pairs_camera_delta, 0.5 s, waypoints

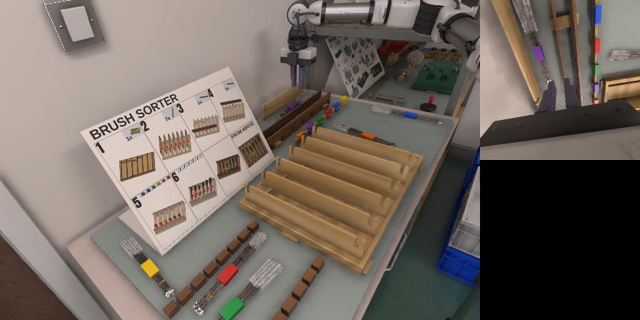R 203 -270 976, 10 81 57, 78 29 -55, 16. Base. Camera 1308, -10 -81 -58

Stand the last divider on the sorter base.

position x=-29 y=-38 z=+83 rotation rx=+0.6 ry=+2.0 rz=+1.5
